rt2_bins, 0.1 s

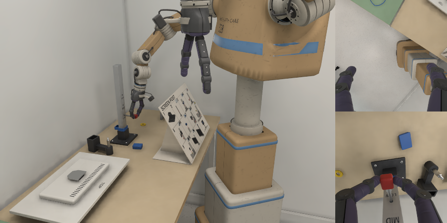R 397 -421 911, 20 -11 -97, 69 73 6, 20, tips 0 -27 145, 0 10 147. L 351 348 1290, 0 0 -100, 0 -100 0, 126, tips 0 75 146, 0 -74 147. Base. Camera 558 925 1447, -23 -91 -36, -97 25 -3

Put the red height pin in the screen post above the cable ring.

0 128 128 128 128 128 128 246 128 128 128 128 128 128 128 128 128 128 128 128 0 128 128 128 128 128 128 128 128 128
